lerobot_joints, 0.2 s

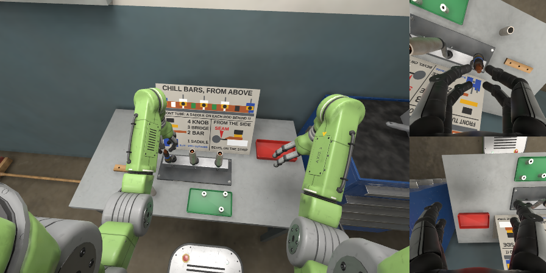R joints 15 -31 92 55 111 158 7, 439 -291 1042, 0 0 -100, 0 100 0, 126, tips 18 -74 147, 18 74 147, -18 74 147, -18 -74 147. L joints 1 -14 67 60 120 147 48, 494 203 982, 0 0 -100, -32 95 0, 24, tips 18 21 147, 18 -19 147, -18 -17 146, -18 18 146. Torso joints 798. Base. Head 5 55. Camera 105 6 1634, 57 5 -82, 9 -100 0
{"right_j1.pos": 14.7, "right_j2.pos": -30.6, "right_j3.pos": 92.1, "right_j4.pos": 54.8, "right_j5.pos": 111.4, "right_j6.pos": 157.7, "right_j7.pos": 6.8, "right_grip.pos": 100, "right_thumb_x.pos": 18.4, "right_thumb_y.pos": -73.8, "right_thumb_z.pos": 146.7, "right_index_x.pos": 18.4, "right_index_y.pos": 73.7, "right_index_z.pos": 146.7, "right_middle_x.pos": -18.4, "right_middle_y.pos": 73.7, "right_middle_z.pos": 146.7, "right_ring_x.pos": -18.4, "right_ring_y.pos": -73.7, "right_ring_z.pos": 146.7, "left_j1.pos": 0.7, "left_j2.pos": -13.9, "left_j3.pos": 67.1, "left_j4.pos": 59.7, "left_j5.pos": 120.0, "left_j6.pos": 147.5, "left_j7.pos": 48.4, "left_grip.pos": 19, "left_thumb_x.pos": 18.0, "left_thumb_y.pos": 20.7, "left_thumb_z.pos": 146.6, "left_index_x.pos": 18.4, "left_index_y.pos": -18.9, "left_index_z.pos": 146.8, "left_middle_x.pos": -18.4, "left_middle_y.pos": -17.5, "left_middle_z.pos": 146.5, "left_ring_x.pos": -18.4, "left_ring_y.pos": 17.7, "left_ring_z.pos": 146.4, "t1.pos": 798.3, "forward.pos": 0.0, "left.pos": 0.0, "turn_left.pos": 0.0, "pan.pos": 5.0, "tilt.pos": 55.0}

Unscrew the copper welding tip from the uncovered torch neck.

{"right_j1.pos": 14.7, "right_j2.pos": -30.6, "right_j3.pos": 92.1, "right_j4.pos": 54.8, "right_j5.pos": 111.4, "right_j6.pos": 157.7, "right_j7.pos": 6.8, "right_grip.pos": 100, "right_thumb_x.pos": 18.4, "right_thumb_y.pos": -73.8, "right_thumb_z.pos": 146.7, "right_index_x.pos": 18.4, "right_index_y.pos": 73.6, "right_index_z.pos": 146.7, "right_middle_x.pos": -18.4, "right_middle_y.pos": 73.6, "right_middle_z.pos": 146.7, "right_ring_x.pos": -18.4, "right_ring_y.pos": -73.6, "right_ring_z.pos": 146.7, "left_j1.pos": 0.6, "left_j2.pos": -14.1, "left_j3.pos": 67.6, "left_j4.pos": 59.2, "left_j5.pos": 120.2, "left_j6.pos": 147.3, "left_j7.pos": 46.1, "left_grip.pos": 18, "left_thumb_x.pos": 18.0, "left_thumb_y.pos": 19.8, "left_thumb_z.pos": 147.2, "left_index_x.pos": 18.4, "left_index_y.pos": -19.6, "left_index_z.pos": 146.9, "left_middle_x.pos": -18.4, "left_middle_y.pos": -18.4, "left_middle_z.pos": 146.6, "left_ring_x.pos": -18.4, "left_ring_y.pos": 18.8, "left_ring_z.pos": 146.4, "t1.pos": 798.3, "forward.pos": 0.0, "left.pos": 0.1, "turn_left.pos": 0.0, "pan.pos": 5.1, "tilt.pos": 55.0}
